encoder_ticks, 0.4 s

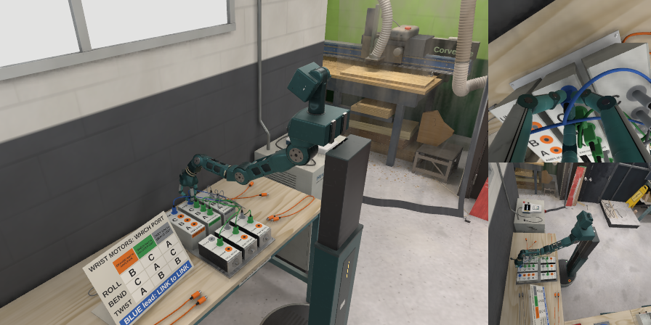R joints -6 50 47 21 -61 149, 682 102 137, -1 4 -100, -84 -54 -1, 10, tips 0 -15 152, 10 6 151, -12 7 152. Torso joints 752. Base. Camera -600 1182 1252, 56 -67 -48, -77 -63 -2
1982,2613,2583,2293,1349,3747,10,0,-15,152,10,6,151,-12,7,152,752,0,0,2048

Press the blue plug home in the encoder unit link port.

1982,2606,2610,2291,1335,3753,0,0,4,141,-13,-5,135,12,-7,135,752,0,0,2048
